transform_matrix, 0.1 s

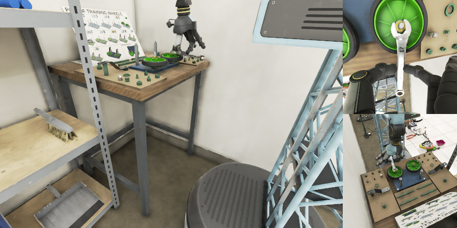R 504 -230 873, -5 -17 -98, -22 -96 18, 13, tips 0 -18 158, 30 123 159, 0 18 161, -30 123 159. Base. Camera 146 586 1012, 40 -78 -49, -88 -48 3
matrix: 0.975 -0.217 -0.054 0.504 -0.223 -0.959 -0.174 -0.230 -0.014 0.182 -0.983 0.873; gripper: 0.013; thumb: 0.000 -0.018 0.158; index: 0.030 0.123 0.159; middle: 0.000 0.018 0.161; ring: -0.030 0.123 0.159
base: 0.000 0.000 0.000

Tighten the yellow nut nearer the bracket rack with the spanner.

matrix: 0.980 -0.194 -0.052 0.505 -0.201 -0.961 -0.192 -0.226 -0.013 0.199 -0.980 0.873; gripper: 0.001; index: 0.030 0.125 0.156; middle: 0.000 -0.003 0.148; ring: -0.030 0.125 0.156
